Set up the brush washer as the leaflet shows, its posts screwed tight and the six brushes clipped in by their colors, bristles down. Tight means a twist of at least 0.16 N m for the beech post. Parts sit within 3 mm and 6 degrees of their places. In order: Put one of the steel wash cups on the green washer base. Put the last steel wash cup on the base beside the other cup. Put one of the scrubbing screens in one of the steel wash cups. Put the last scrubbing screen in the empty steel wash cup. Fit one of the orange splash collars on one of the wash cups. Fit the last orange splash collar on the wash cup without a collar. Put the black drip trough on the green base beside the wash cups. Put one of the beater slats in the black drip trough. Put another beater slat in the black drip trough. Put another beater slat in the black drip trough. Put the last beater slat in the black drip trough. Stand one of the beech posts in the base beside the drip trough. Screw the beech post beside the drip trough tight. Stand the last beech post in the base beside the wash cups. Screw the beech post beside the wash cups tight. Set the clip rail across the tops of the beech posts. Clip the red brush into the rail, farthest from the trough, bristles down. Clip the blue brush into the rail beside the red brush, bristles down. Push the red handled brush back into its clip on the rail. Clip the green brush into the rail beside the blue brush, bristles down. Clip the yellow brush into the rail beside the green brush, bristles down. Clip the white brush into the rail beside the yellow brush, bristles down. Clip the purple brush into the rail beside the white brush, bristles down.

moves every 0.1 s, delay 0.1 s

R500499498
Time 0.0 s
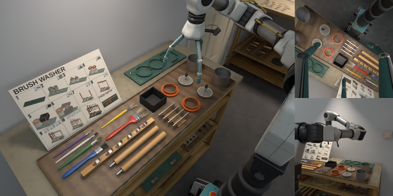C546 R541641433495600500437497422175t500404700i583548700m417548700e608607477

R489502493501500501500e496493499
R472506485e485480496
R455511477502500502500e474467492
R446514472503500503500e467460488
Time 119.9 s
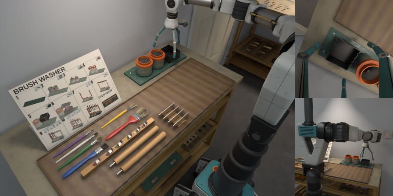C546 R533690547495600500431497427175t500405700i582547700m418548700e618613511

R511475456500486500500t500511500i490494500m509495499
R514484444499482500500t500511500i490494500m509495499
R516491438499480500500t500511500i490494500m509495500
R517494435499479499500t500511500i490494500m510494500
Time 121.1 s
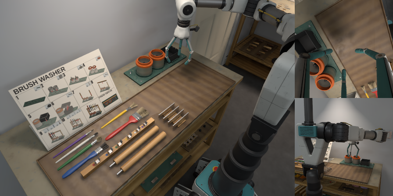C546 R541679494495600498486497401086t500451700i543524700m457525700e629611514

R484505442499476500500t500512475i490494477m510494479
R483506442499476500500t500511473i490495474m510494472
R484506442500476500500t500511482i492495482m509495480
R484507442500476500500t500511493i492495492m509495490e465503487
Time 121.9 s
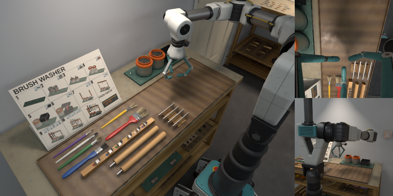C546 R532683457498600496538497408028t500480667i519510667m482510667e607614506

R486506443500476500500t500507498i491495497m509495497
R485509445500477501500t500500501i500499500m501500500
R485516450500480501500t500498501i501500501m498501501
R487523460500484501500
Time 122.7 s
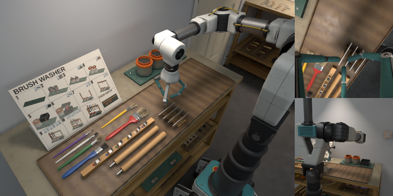C546 R524694428499600495572497431025t500481667i517510667m483510667e588620493

R500502499500500500500
hold
hold
hold
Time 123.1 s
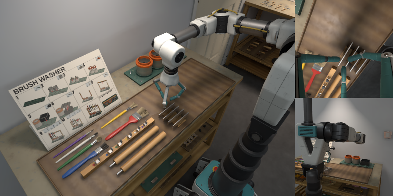C546 R524696427499600495572497431025t500481667i517510667m483510667e588621492

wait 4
R502503497t500504500i496498500m504498500
R504507496t500503499i496498499m503498499
R505513495t500501500i499499500m501499500
R505517495t500501499i498499499m502499499
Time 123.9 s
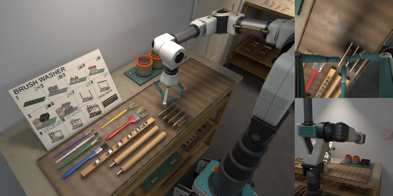C546 R524697427499600495572497431019t500484667i514508667m486508667e588622492

R503521496t500506497i493496496m507496497
R502522497t500501500i499499500m501500500
R501519498t500504499i495497498m505497498
R501513498t500498503i504502503m497502503
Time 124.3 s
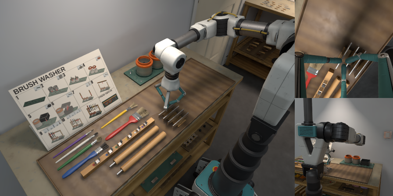C546 R526703426499600495572497431010t500487665i509505665m490505665e589625492

R500507498
hold
Rt500499500
hold
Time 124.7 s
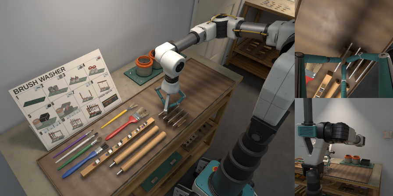C546 R526707426499600495572497431016t500486668i513507668m488507668e589627491

hold
R500500499
R500501499
R500503499
R500504499
R500506499
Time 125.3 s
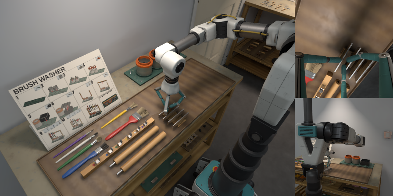C546 R526707426499600495572497431017t500485667i513507668m487507668e589627491

R500507498
R499507498
R499507498
R499506499
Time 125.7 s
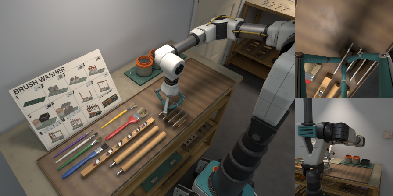C546 R526710426499600495572497431017t500485667i513507668m487507668e589629491

R499506499
R500505499
R500504499
hold
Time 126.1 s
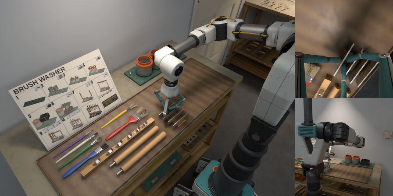C546 R525712426499600495572497431017t500485667i513507668m487507668e589630490

R500501499
hold
hold
Rt500503500i497498500m503498500
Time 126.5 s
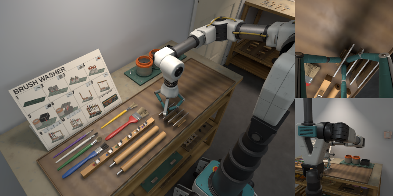C546 R525712426499600495572497431017t500485667i513507668m487507668e589630490

Rt500505500i495498500m505497500
Rt500505500i495498500
Rt500501499i498499499m502499499
Rt500503498i496498498m504498497
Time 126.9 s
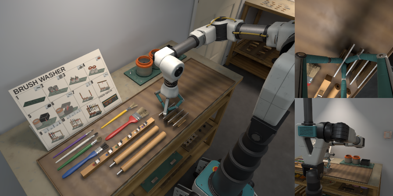C546 R525712426499600495572497431007t500490668i509505668m491505668e589630490

Rt500506496i493496495m507496495
Rt500507496i492495495m508495495
Rt500507497i494496497m506495497
hold
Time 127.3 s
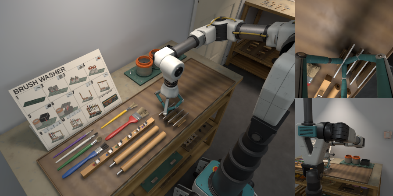C546 R525712426499600495572497431002t500491666i506504665m495504665e589630490

Ri494496497
hold
Rt500505497i495496497m505496497
Ri496497497
Rt500504498i496497498m504497498
Ri497497498
Rt500503498
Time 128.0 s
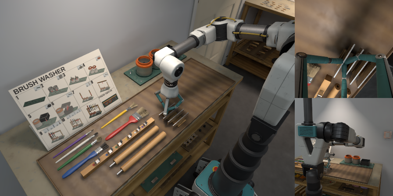C546 R525712426499600495572497431002t500491666i506505666m495504666e589630490

Rm503497498
R500499499
R500497499
R500496499t500505498i496497497m504496497
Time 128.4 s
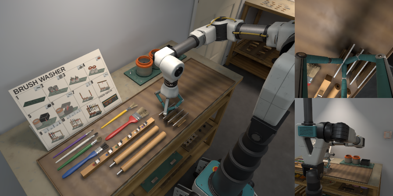C546 R525712426499600495572497431002t500491666i506504666m495504666e589630490

hold
R499497498
hold
hold
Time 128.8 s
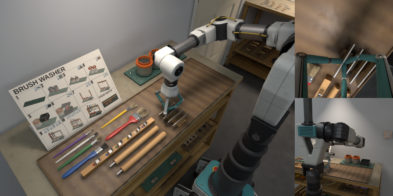C546 R525712426499600495572497431002t500491666i506504666m495504666e589630491

hold
R500498499t500504499i497497498m503497498
R500492499
R500484499t500503498
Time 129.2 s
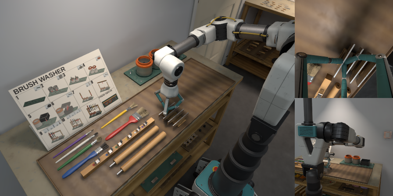C546 R525712426499600495572497431002t500491667i506504666m495504666e589630490

R501473500t500503498i498498499
R502465502m502498499
R505464512
R508468525
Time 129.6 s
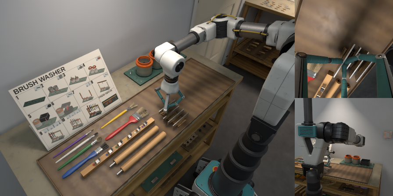C546 R525705426499600495572497431003t500491667i506505666m495504666e589626491

R514476539
R519483549
R522488554
R523492555
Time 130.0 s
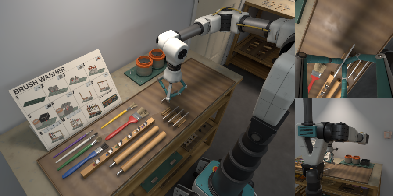C546 R529696437499600495572497431003t500491667i506505666m495505666e596621498

R523493555500500499500
R523493554
R522492554
R522491554
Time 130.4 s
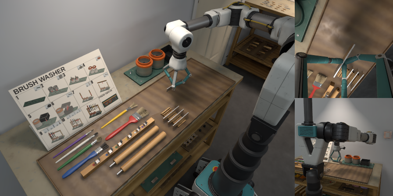C546 R536694455499600495572497431003t500491667i506505666m495505666e610619507

R522492555
R522493556e544489513
R523494557
R523493558
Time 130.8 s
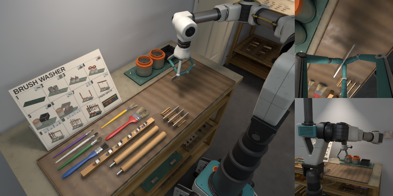C546 R543692473500600495572497431003t500491667i506505666m495505666e625616512

R523493558t500502499
R522492558501501500500
R519493557
R516493556
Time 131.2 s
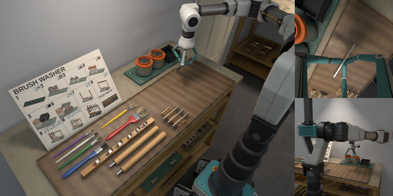C546 R550690492500600495572497431003t500491667i506505666m495505666e637613515

R509495556
R503497555
R494499554
R487501553
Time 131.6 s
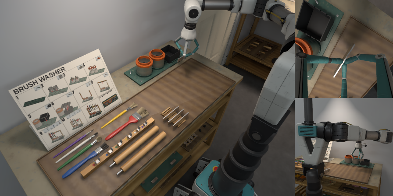C546 R553689510500600495572497430003t500491667i506505666m495504666e644612516

R481502553
R478504552
R477508546
R478512537
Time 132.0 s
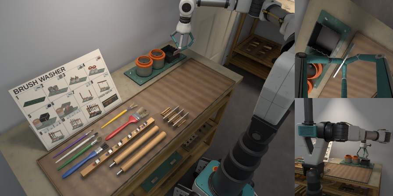C546 R548690528500600494572496430003t500491667i506505666m495504666e637612515

R481514525
R485514515
R491509507
hold
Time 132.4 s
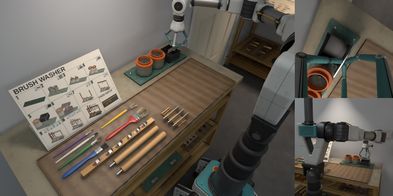C546 R542694538500600494572496430003t500491667i506505666m495504666e628614513

hold
hold
hold
R500501498499500499500
R500502497498500497500
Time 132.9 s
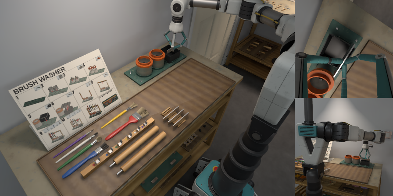C546 R541696539500600495572497430003t500491667i506505666m495504666e627614513

R500505496497499496500
R500507496497499496500
R500507497
R501506498
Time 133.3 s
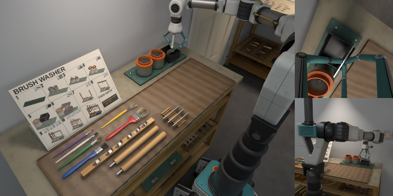C546 R541697538503600492572493431003t500491667i506505666m495504666e624615512

R500503498
hold
hold
Rt500502500i498497498m502497498
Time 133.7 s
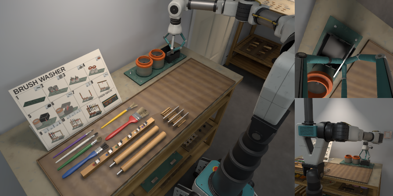C546 R541699538504600492572491431003t500491667i506505666m495504666e623616512

hold
hold
Rt500502499
Ri499498499m501498499
